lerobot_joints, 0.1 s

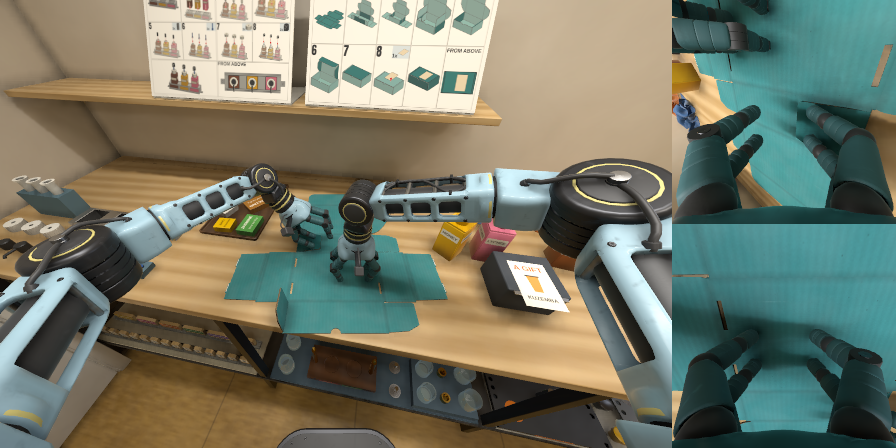R joints 104 19 -114 92 103 -71 -23, 469 -46 17, 0 0 -100, 0 100 0, 52, tips 19 -34 131, 19 35 131, -19 35 131, -19 -34 131. L joints 81 29 -85 68 -67 66 121, 572 45 44, 0 -59 -81, 0 81 -59, 47, tips 19 31 131, 19 -32 131, -19 -32 131, -19 31 132. Torso joints 571. Base. Head 0 43. Camera 133 0 497, 73 0 -68, 0 -100 0
{"right_j1.pos": 103.6, "right_j2.pos": 19.4, "right_j3.pos": -113.8, "right_j4.pos": 91.6, "right_j5.pos": 103.1, "right_j6.pos": -70.9, "right_j7.pos": -22.6, "right_grip.pos": 47, "right_thumb_x.pos": 18.6, "right_thumb_y.pos": -34.1, "right_thumb_z.pos": 131.3, "right_index_x.pos": 18.6, "right_index_y.pos": 34.5, "right_index_z.pos": 131.3, "right_middle_x.pos": -18.6, "right_middle_y.pos": 34.5, "right_middle_z.pos": 131.2, "right_ring_x.pos": -18.6, "right_ring_y.pos": -34.3, "right_ring_z.pos": 131.2, "left_j1.pos": 80.7, "left_j2.pos": 29.0, "left_j3.pos": -85.2, "left_j4.pos": 68.2, "left_j5.pos": -67.3, "left_j6.pos": 65.9, "left_j7.pos": 121.4, "left_grip.pos": 42, "left_thumb_x.pos": 18.6, "left_thumb_y.pos": 31.0, "left_thumb_z.pos": 131.5, "left_index_x.pos": 18.6, "left_index_y.pos": -32.2, "left_index_z.pos": 131.1, "left_middle_x.pos": -18.6, "left_middle_y.pos": -32.2, "left_middle_z.pos": 131.1, "left_ring_x.pos": -18.6, "left_ring_y.pos": 31.0, "left_ring_z.pos": 131.5, "t1.pos": 570.7, "forward.pos": 0.0, "left.pos": 0.0, "turn_left.pos": 0.0, "pan.pos": -0.1, "tilt.pos": 43.0}

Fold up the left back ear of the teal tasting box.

{"right_j1.pos": 102.6, "right_j2.pos": 18.8, "right_j3.pos": -114.6, "right_j4.pos": 91.1, "right_j5.pos": 102.3, "right_j6.pos": -70.0, "right_j7.pos": -22.4, "right_grip.pos": 48, "right_thumb_x.pos": 18.6, "right_thumb_y.pos": -31.8, "right_thumb_z.pos": 131.7, "right_index_x.pos": 18.6, "right_index_y.pos": 38.1, "right_index_z.pos": 132.9, "right_middle_x.pos": -18.6, "right_middle_y.pos": 36.5, "right_middle_z.pos": 131.6, "right_ring_x.pos": -18.6, "right_ring_y.pos": -35.0, "right_ring_z.pos": 131.8, "left_j1.pos": 87.6, "left_j2.pos": 27.9, "left_j3.pos": -89.2, "left_j4.pos": 69.9, "left_j5.pos": -72.1, "left_j6.pos": 72.4, "left_j7.pos": 128.4, "left_grip.pos": 26, "left_thumb_x.pos": 18.6, "left_thumb_y.pos": 22.3, "left_thumb_z.pos": 131.2, "left_index_x.pos": 18.6, "left_index_y.pos": -20.7, "left_index_z.pos": 131.0, "left_middle_x.pos": -18.6, "left_middle_y.pos": -20.7, "left_middle_z.pos": 131.0, "left_ring_x.pos": -18.6, "left_ring_y.pos": 21.8, "left_ring_z.pos": 131.4, "t1.pos": 569.6, "forward.pos": 0.0, "left.pos": -0.1, "turn_left.pos": 0.0, "pan.pos": -0.2, "tilt.pos": 43.0}
